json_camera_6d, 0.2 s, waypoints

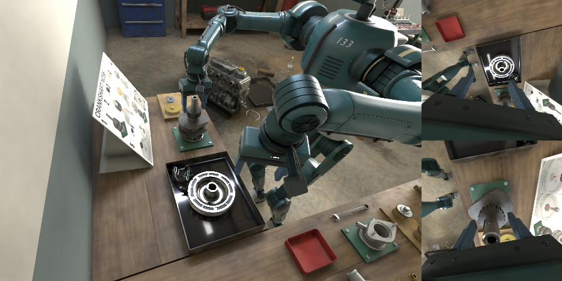R -66 -131 883, -11 71 70, -91 22 -36, 68. L 100 66 472, -9 55 83, -99 -15 -1, 76. Base. Camera 699, 11 -71 -70
{"right": {"position": [-0.066, -0.131, 0.883], "rotation": [0.410, 0.671, -0.618, -0.906, 0.219, -0.363], "gripper": 0.068}, "left": {"position": [0.100, 0.066, 0.472], "rotation": [-0.119, 0.825, -0.552, -0.989, -0.146, -0.005], "gripper": 0.076}, "base": [0.000, 0.000, 0.000]}

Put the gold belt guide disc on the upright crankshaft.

{"right": {"position": [-0.063, -0.165, 0.850], "rotation": [0.410, 0.670, -0.619, -0.906, 0.218, -0.364], "gripper": 0.068}, "left": {"position": [0.100, 0.065, 0.472], "rotation": [-0.119, 0.825, -0.553, -0.989, -0.147, -0.005], "gripper": 0.076}, "base": [0.000, 0.000, 0.000]}
